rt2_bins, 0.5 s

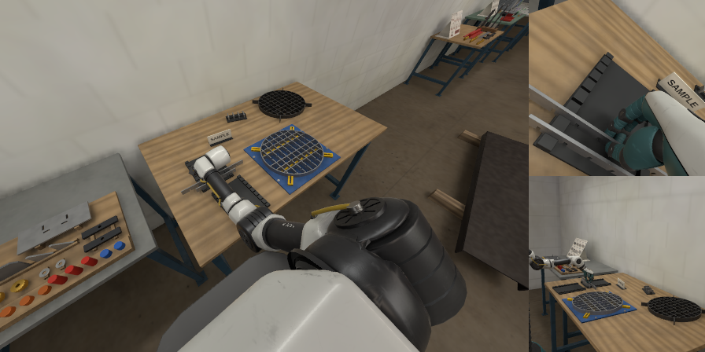R 617 -182 32, 0 0 -100, 100 -2 0, 0, tips 15 39 124, 24 53 126, 7 54 125, -10 40 58, -21 40 52. Base. Head -38 52. Camera 52 -49 699, 48 -38 -79, -62 -79 0

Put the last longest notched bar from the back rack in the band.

0 127 128 145 128 128 128 254 128 128 128 128 128 128 128 128 128 127 129 128 128 128 128 128 128 128 128 128
